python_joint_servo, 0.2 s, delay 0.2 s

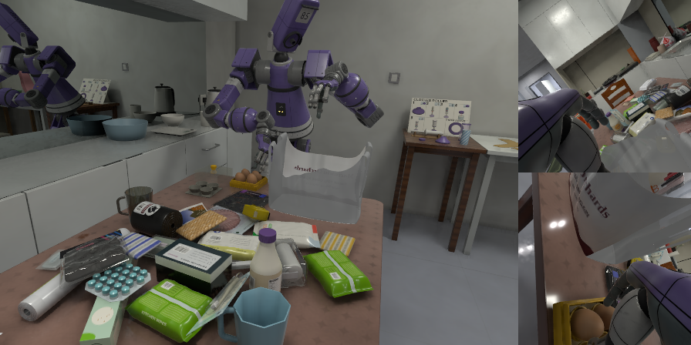R joints 70 17 -80 106 8 -80 34, 463 49 70, 28 -30 -91, 74 67 0, 31, tips 15 15 124, 15 79 125, 6 43 74, -10 40 66. L joints 47 54 -2 129 41 -73 30, 528 283 336, 45 -4 -89, -89 7 -45, 79, tips 15 1 124, 24 -91 125, 6 -94 125, -10 -40 66. Torso joints 446. Base. Camera 1649 510 465, -89 -34 -31, -37 93 4
right.servo_j([1.227, 0.297, -1.400, 1.853, 0.137, -1.405, 0.586])
right.gripper.move(0.031)
right.move_thumb(0.015, 0.015, 0.124)
right.move_index(0.015, 0.079, 0.125)
right.move_middle(0.006, 0.043, 0.074)
right.move_ring(-0.010, 0.040, 0.066)
left.servo_j([0.812, 0.947, -0.032, 2.244, 0.719, -1.268, 0.517])
left.gripper.move(0.079)
left.move_thumb(0.015, 0.001, 0.124)
left.move_index(0.024, -0.091, 0.125)
left.move_middle(0.006, -0.094, 0.125)
left.move_ring(-0.010, -0.040, 0.066)
torso.move(0.446)
base.move(0.000, 0.000, 0.000)

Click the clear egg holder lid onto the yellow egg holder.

right.servo_j([1.324, 0.458, -1.263, 2.078, 0.386, -1.475, 0.490])
right.gripper.move(0.032)
right.move_thumb(0.015, 0.014, 0.124)
right.move_middle(0.007, 0.043, 0.074)
left.servo_j([0.849, 0.925, -0.079, 2.262, 0.691, -1.305, 0.539])
left.gripper.move(0.063)
left.move_thumb(0.015, -0.009, 0.124)
left.move_index(0.024, -0.084, 0.125)
left.move_middle(0.006, -0.086, 0.125)
